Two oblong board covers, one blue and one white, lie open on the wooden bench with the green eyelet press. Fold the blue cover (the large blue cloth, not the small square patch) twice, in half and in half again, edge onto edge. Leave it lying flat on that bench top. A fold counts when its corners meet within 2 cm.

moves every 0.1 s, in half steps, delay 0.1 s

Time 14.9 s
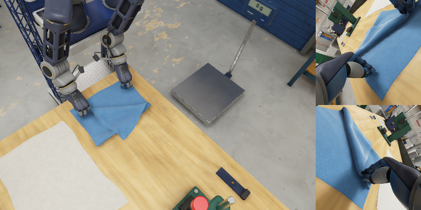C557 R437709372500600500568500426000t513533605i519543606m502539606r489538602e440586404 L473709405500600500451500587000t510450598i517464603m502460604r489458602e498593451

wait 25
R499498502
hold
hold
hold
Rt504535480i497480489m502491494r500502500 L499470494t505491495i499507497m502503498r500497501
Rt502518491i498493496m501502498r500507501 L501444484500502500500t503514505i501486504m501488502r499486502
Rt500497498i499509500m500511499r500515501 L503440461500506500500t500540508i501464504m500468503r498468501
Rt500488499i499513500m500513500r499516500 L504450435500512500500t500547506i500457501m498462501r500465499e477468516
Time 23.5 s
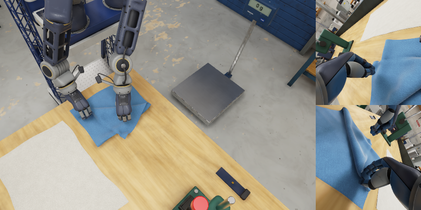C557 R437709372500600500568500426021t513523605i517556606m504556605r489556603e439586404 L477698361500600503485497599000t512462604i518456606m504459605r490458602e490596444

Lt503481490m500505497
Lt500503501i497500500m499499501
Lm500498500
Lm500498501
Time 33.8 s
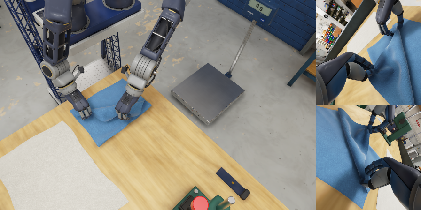C557 R437709372500600500568500426021t513523605i517556606m504556605r489556603e439586405 L479698364502600503559497581000t512462602i518452606m503453606r489459602e522623454

L496476537500484500500
L497468542500474500500
L496468541500468500500
L496470541498466499500
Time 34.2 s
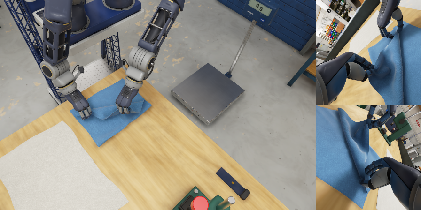C557 R437709372500600500568500426021t513523605i517556606m504556605r489556603e439586405 L478694370502600503548497587000t512462602i518452606m503453606r489459602e521611458

L497476539498464499500
L496482534500468500500
L497486532502474501500e433440502
L498492530502474501500e497480515
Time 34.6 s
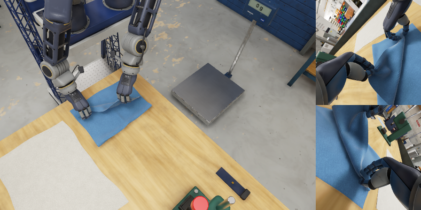C557 R437709372500600500568500426021t513523605i517556606m504556605r489556603e439586405 L478689378502600502525498597000t512462602i518452606m503453606r489459602e502586459

L500500532500468500500
L498506535497466500500
R499498502 L496512537497464500500
L498520538497464500500
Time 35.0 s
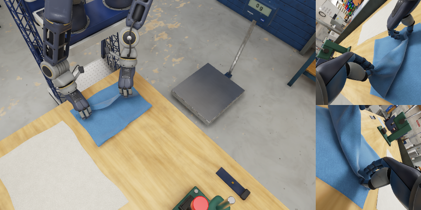C557 R437709372500600500568500426021t513523605i517556606m504556605r489556603e439586404 L478689385501600502503498600000t512462602i518452606m503453605r489459602e506585463

L497524539498464499500
L497528539500464500500
L497530539499464502500
L497532539500464500500
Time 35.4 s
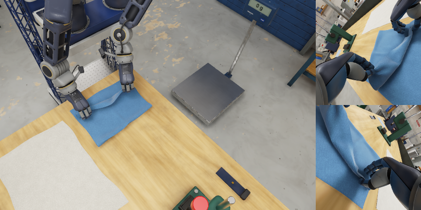C557 R437709372500600500568500426021t513523605i517556606m504556605r489556603e439586404 L477695393500600501476499597000t512462602i518452606m503454605r489459602e511590462

L497534539500464500500
L497534539498466499500
L497532539498472499500
L498532538500478500500
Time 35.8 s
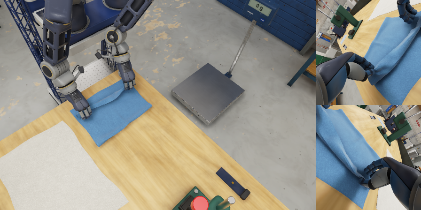C557 R437709372500600500568500426021t513523605i517556606m504556605r489556603e440586404 L477702401500600500451500587000t512462602i518452606m503454605r489459602e512597458

L497528532500488500500
L497522525
L497512515
hold
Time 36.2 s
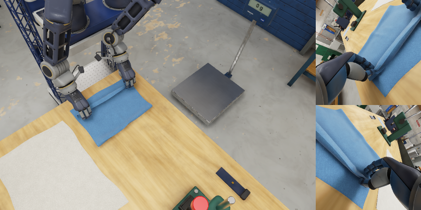C557 R437709372500600500568500426021t513523605i517556606m504556605r489556603e440586404 L476708408500600500442500581000t512462602i518452606m503454605r489459602e513602455

hold
hold
R497498505t500492500i500507500m500507500r500508500 L498498503t502495498i499507497m500503498r500498500
R491498509502500501500 L491498509502500501500t501506501i500498499m500495499r499490501
R476498520504500505500e486494500 L478498521503500502500t501518503i500488500m500488500r499481501
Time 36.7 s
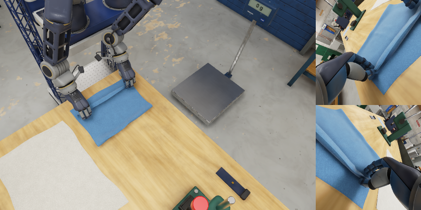C557 R437709372500600500568500427023t513521605i517557606m504557605r489557603e439586404 L476709409500600500442500581000t512463602i518452606m503453605r489459602e513603455

R462498530505500506500 L463498532507500505500t500522502i500484500m500488500r500479500
R456498535507500505500m500501500 L456498538508500506500m500487500
R458500536507500505500 L458500536508500506500m500492500
R464506531505500506500 L465506529507500505500i500498500
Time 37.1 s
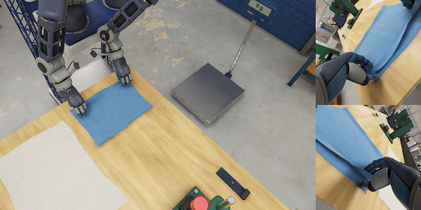C557 R430709377497600504568505427036t513515605i518563606m503563605r489564603e436585404 L469709415497600504442495581029t512482604i518438606m503441605r489439603e511602453

R473510525504500505500 L474510523505500503500
R481506516503500502500 L481506516
R489500509 L490500510502500501500
R494482505502500501500 L495482507
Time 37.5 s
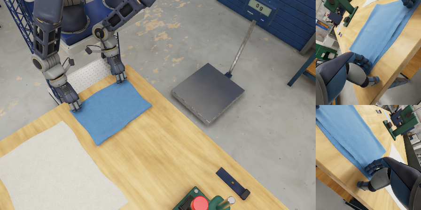C557 R424710383494600507568509427036t513515605i518564606m503564605r489564603e434586403 L463710420494600508442490581036t512485604i518436605m503436605r489436602e508604451

R498462503 L498462503
R502450501 L499452502
R500452503 L499454502
R499470502e484472526 L500470503
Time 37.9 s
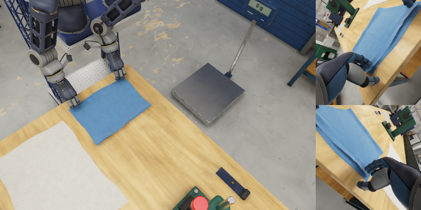C557 R423704383493599508567510427036t513515605i518564606m503564605r489564603e433579408 L462704420494599508442490581036t512486604i518436605m503436605r489436602e508598454

hold
hold
hold
R500490500500490500500 L495490482500510500500
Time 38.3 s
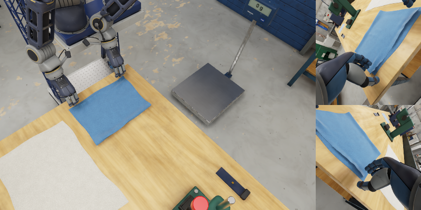C557 R423700383493599508568510427036t513515605i518564606m503564605r489564603e431575411 L463700420494599509442489581036t512486604i518436605m503436605r489436602e507594456

R502482497500478497500 L494482464498520499500
R505478493500470497500 L493478451497528500500
R504478491500466497500 L490478444497532500500
R504480491501466496500 L490480442497534500500
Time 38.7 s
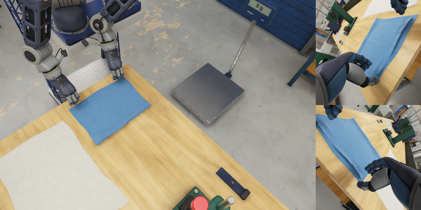C557 R424697382493600507577509437036t513515605i518563606m503564605r489564603e428573413 L462697413495599509454490588036t512486604i518436605m503436605r489436602e507592458

R503484492499466494500 L490484442498534499500
R505488493499464494500 L492488441500534500500
R505492493501464496500 L490490442499534502500
R503496492500466497500 L490494442497534500500
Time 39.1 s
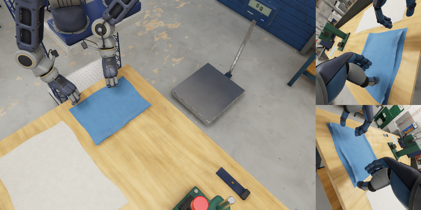C557 R425694380495600505592506460036t513515605i518563606m503564605r489564603e426573412 L460694400498600509478491597036t512486604i518436605m503436605r489436602e507592458

R503496492500466497500 L491496443497534500500
R506496492501466496500 L491496443497534500500
R506498492501466496500 L491498443497534500500
R503500492499466494500 L490500442497536500500
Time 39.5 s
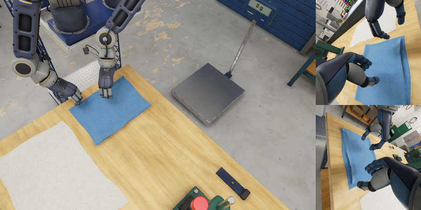C557 R426693377497600504599504486036t513515605i518563606m503564605r489564603e425576409 L458693386499600508504492600036t512486604i518436605m503436605r489436602e505594455

R503500492498464496500 L490500442497536500500
R504500491500464497500 L490500442497534500500
R506500492501466496500 L491500443498534499500e517562475
R505504493501466496500 L491502443498536499500
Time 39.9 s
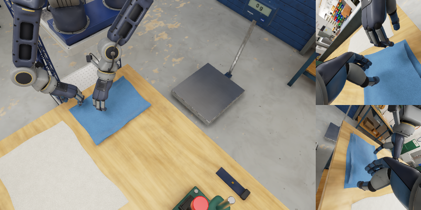C557 R427694375499600503599501513036t513515605i518563606m503564605r489564603e426579406 L456694373501600507530493595036t512486604i518436605m503436605r489436602e504600450

R505506493500466497500 L492504441497534500500
R504506491498466496500 L490506442497534500500
R504508491499466494500 L491508443498536499500
R504510491501464496500e514528480 L491510443497536498500
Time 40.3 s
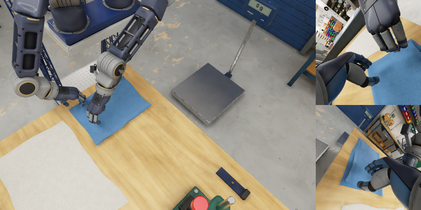C557 R429695373501600502592498538036t513515605i518563606m503564605r489564603e426584402 L454695359502600506553494584036t512486604i518436605m503436605r489436602e507619443

R504510491500466497500 L493510444496534499500
R503510495500472497500 L492508453497528500500
R502506497500478497500 L494506464497522500500
R501502498498488499500 L497502483498514499500
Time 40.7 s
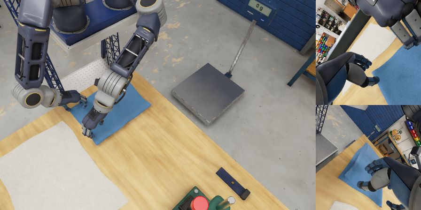C557 R430698371503600503580495560036t513515605i518563606m503564605r489564603e428589398 L452698347503600504572495569036t512486604i518436605m503436605r489436602e499635436

L500500497
R500498503500500500500
hold
R499502502 L500502503
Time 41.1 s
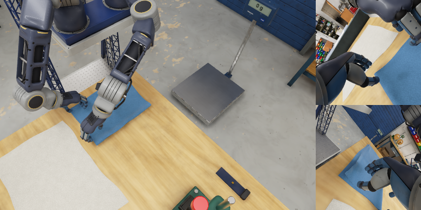C557 R430698370504600503576495564036t513515605i518563606m503564605r489564603e429590398 L452698344504600503577495564036t512486604i518436605m503436605r489436602e495638434

R502520501500498500500e492514490 L501518506500498500500
R502538501e481524482 L503538507500496500500
R502552501500498500500e470530477 L501552506
R500554503e464532475 L499554504
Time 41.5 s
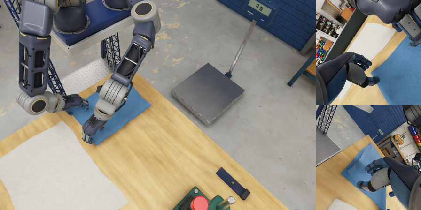C557 R430704370504600503576495565036t513515605i518563606m503564605r489564603e427593395 L453705345504600503575495566036t512486604i518436605m503436605r489436602e496640434

R499540502e469524481 L499542504
R499522502e481516489 L500524503
R500512503
hold
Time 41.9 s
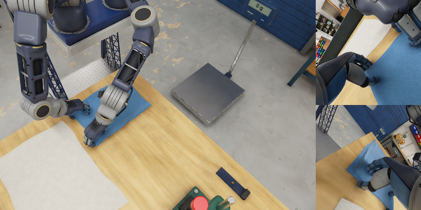C557 R430711370503600503575496566036t513515604i518564606m503564605r489564603e420598392 L452711345503600503575496566036t512486604i518437605m503437605r489436602e495645434

Rt499499500
L502508504
Rt498504500i500494499m500495500r500494500 Lt500495500i500504500m500504500r500506500
L502510504
Rt499504501i500494500r500494500e486508492 L504510505m500505500
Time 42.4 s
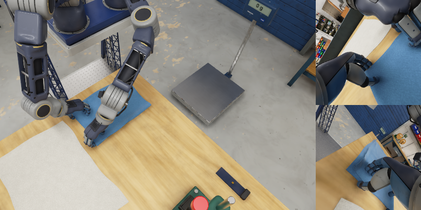C557 R430711370503600502575496566035t514515604i518563605m504563605r489563603e420597392 L452711345503600503575496566035t512485604i518437605m503437605r489437602e495646434

R499510504i500496500m500495500r500494499 L506510509t500496500i500504500m500504500r500506500
Rt499504500i500496500m500495500r500494500 L508510510i500505500m500504500r500506500
Rt499504500i500495500r500494500 L508510510t500497500i500505500m500505500r500506500
Rt499505500m500495500r500495500 L508512510t500497500i500501500m500505500r500506500
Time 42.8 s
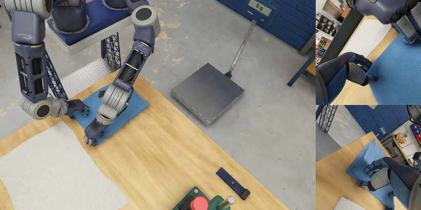C557 R430711370503600502576497565027t514517605i518557605m504557605r489555602e419597392 L453711345502600502575497566027t512480604i518436606m503443605r489445603e496646435

R501510506i500496500m500495500r500494500 L508510510t500497500m500505500r500506500
R501508506i500495500m500495500r500494500e486510495 L508508510502500497500t500497500m500505500r500506500
Rt499506500i500495500m500495500r500494500e485510494 Lt500497500i500501499m500505500r500506500
Rt499507500i500495500m500495500r500494500 Lt500497500i500501499m500505500r500506500
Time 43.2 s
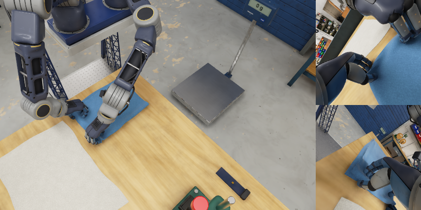C557 R430711370502600502575497566022t514517605i518552605m504552605r489548603e418597392 L453711346502600502575497566023t513477604i518433606m503448605r489452603e497645435

Rt499503500i500495500m500495500r500494500 Lt500497500i499500500m500505500r500506499
Ri500495500m500495500r500494500 Lt500502500m500505500r500506499
Ri500494500m500494500r500495499 Li500501500m500505500r500505500
Ri500494499m500494499 Lm500505500
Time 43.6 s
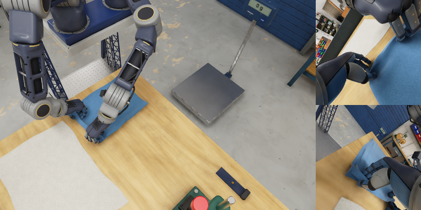C557 R430711370503600502575496565016t514517605i518546606m503546606r489541603e417597392 L454711346502600502575497566019t513474604i518431605m503454605r489459602e498645435

R499506504i500494498m500494499 L502504504m500505500
R501500506t499508499i500498499m500498499 L502498504t500499500r500499500
R503494507t500520495i499494497m500497498 L504492505t501487497i500508500m500503498r500488499
R506484512t502529491i499490495m501495497 L508484510t502477492i499514499m501505496r500489500
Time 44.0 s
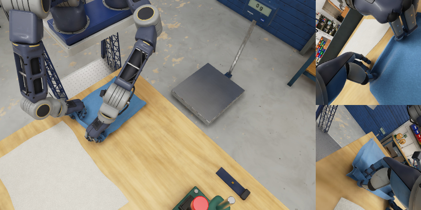C557 R430711370503600503575496566009t514518605i518539604m503540605r489538602e417597392 L454711346503600503575496566018t513476604i518431605m503460606r489462603e498645435

R516468519t502523492 L516468519i499513498r501492500
R525454527t502518494i500491496m500496498 L525454527t501486495i500508499m501506497r501499500
R534442536t502517494 L534442536t499492497e553462532
R534444536t502516495m500496499 L532444535t498496499m499508497r500502500
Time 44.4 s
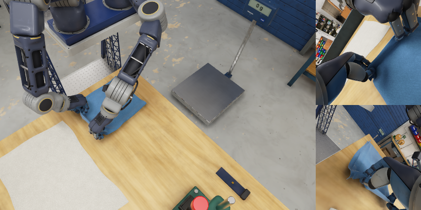C557 R434705373503600503575495566000t513527604i516540604m504539604r489538602e419591395 L457705350504600503575495566000t517461600i517444604m504459605r490452602e503639438

R521466522 L520466521m499508497r500502500
Ri500491496 Lr500502500
Rt501515495 Lt497496499i500502500r500503500
R499498502 L499498502m501503499
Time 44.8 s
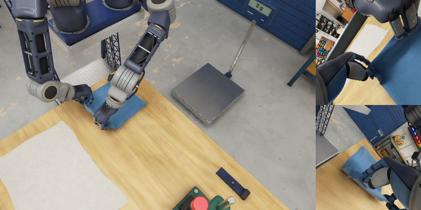C557 R438697378503600503575495565000t513526604i516540604m504539605r489538602e420584401 L462698354503600503575495566000t517459600i518444604m503463604r490454602e510634442

R499498502
hold
R503494507 L503492507r500501500
R507480517499498502500 L511478520499498502500
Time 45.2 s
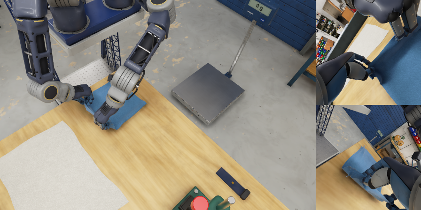C557 R439697378504600503575495566000t512526604i516540604m504539605r489538602e420584401 L462698354503600503575495566000t517459601i517444604m503463605r490456602e510634442

R518464530497496500500 L522460532499496502500
R533450540497494500500 L533446543499496502500
R542452549499494502500 L542450551499494502500
R550474557499494502500e530468541 L551474560497494500500e558474560
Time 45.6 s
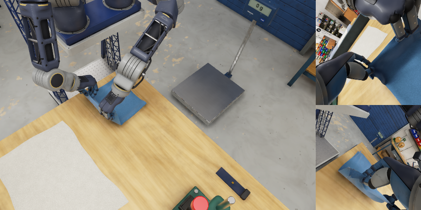C557 R444689385503600502573497568000t512526604i516540604m504539605r489538602e422577407 L468689362502600502573497568000t517459601i517444604m503463605r490457602e516627448

R552506558499496502500 L553506561499496502500
R550536554499496502500 L549534556499496502500
R545554551499494502500 L544554553499496502500
R542560549499496502500 L543562550499496502500
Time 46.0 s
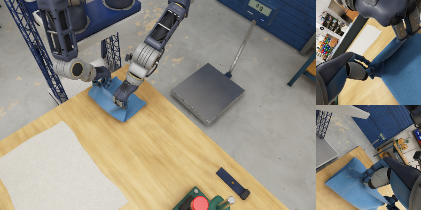C557 R455693397501600501571498571000t513526604i516540604m504539605r489538602e428574412 L478692374501600501571498571000t517459601i517444604m503463605r490457602e528624461

R538558544497496500500 L540560545499496502500
R531550539 L531552536499496502500e528532534
R525538530500498500500 L524540529
R517528521 L516528523
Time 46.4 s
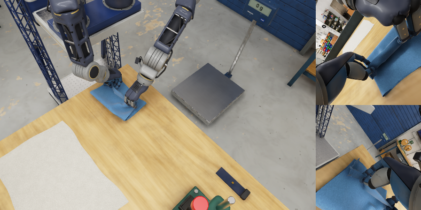C557 R463705406500600500569499573000t513526604i516540604m504539605r489538602e434581407 L486705383500600500568500573000t517459601i517444604m503463605r490457602e535630469

R508516513 L510516514
R503506507
L500500503
L499498502
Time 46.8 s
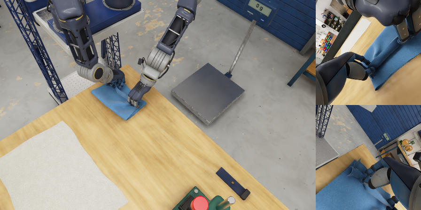C557 R465708408500600500569499573000t513526604i516540604m504539605r489538602e436584405 L489708385500600500569500573000t517459601i517444604m503463605r490457602e537632472

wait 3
L497498500
R498498499
hold
hold
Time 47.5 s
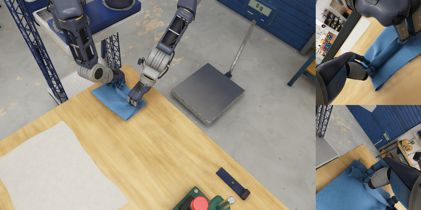C557 R465708407500600500569499573000t513526604i516540604m504539605r489538602e436584405 L488708385500600500569500573000t517459601i517444604m503463605r490457602e537632472

hold
R493482495 L488480489
R485462487 L477460477
R476450478 L470448469
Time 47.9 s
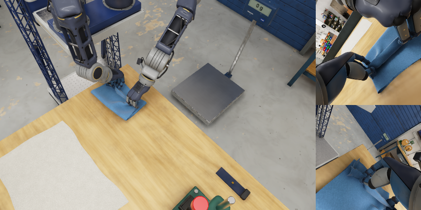C557 R464706406500600500569499573000t513526604i516540604m504539605r489538602e435583405 L487705383500600500569500573000t517459601i517444604m503463605r490457602e537631471

R471446472499500502500 L465446463
R464448465 L459448457
R460456463 L460456460e471490465
R474482477 L476482478
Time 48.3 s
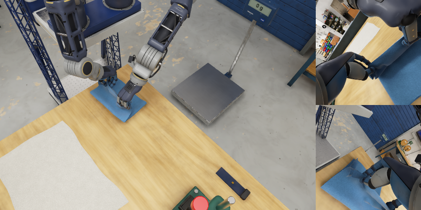C557 R457695399500600500569500573000t513526604i516540604m504539605r489538602e431575411 L479694374500600500569500573000t517459601i517444604m503463605r490457602e531625464

R496510499 L496510499
R518536520 L516536519
R530550533 L529550532
R528550534 L529550532
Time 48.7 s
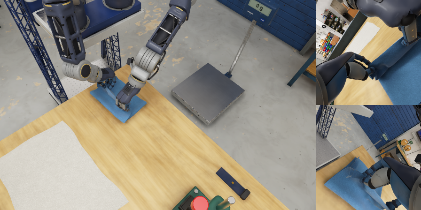C557 R458699400500600500569500573000t513526604i516540604m504539605r489538602e430577410 L480699375500600500569500573000t517459601i517444604m503463605r490457602e530627462

R521542527 L521542527
R515532518 L516530519
R509520511 L511520512
R504508508 L504510508
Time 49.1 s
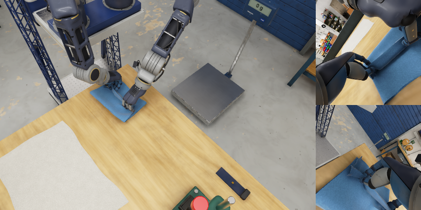C557 R462707405500600500569500573000t513526604i516540604m504539605r489538602e433583405 L484707380500600500569500573000t517459601i517445604m503463605r490457602e534631466

hold
hold
hold
R499500504t501512496i501493497m499499499r500502501e486504492 L500498503t497499500i500501500m501501499r500498500
R501500508501500498500t501503499i502505501m499509501r500508501e481504489 L503498507t496510503i500497501m500490501r499492501
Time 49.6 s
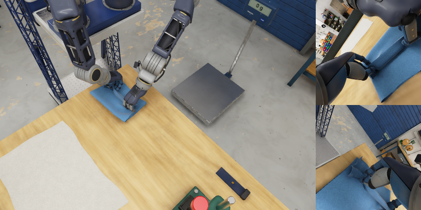C557 R463708405500600500569500573000t513526604i516540604m504539605r489538602e434584404 L485708380500600500569500573000t517459601i517445604m503463605r490457602e534632467

R501500513t500492500i502518502m499519501r500520501e484504491 L505498511501500498500t496521504i500493501m500476503r500482501
R501498516501500498500t500488500i501520501m500523501r500521500e487502494 L508498510t496525504i500493501m500479501r500485500
R500498510501500498500t500487501i500517500m500516500r500515500 L506500509501500498500t497522501m501484499r501491499
R499498504t500493500i500511499m500509499r501508499 Lt499511500m501491498r500493499
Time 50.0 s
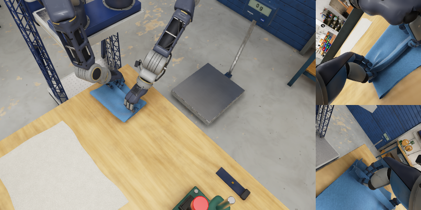C557 R463708407501600501569499573019t513522604i518553606m503554606r489554603e430584402 L486708382501600501569499573020t514475604i518439605m503445607r489443603e535631468

Rr500505499 L499498502t500504500i500499500
Rm500502500 Lm500497500
hold
Rr500501500
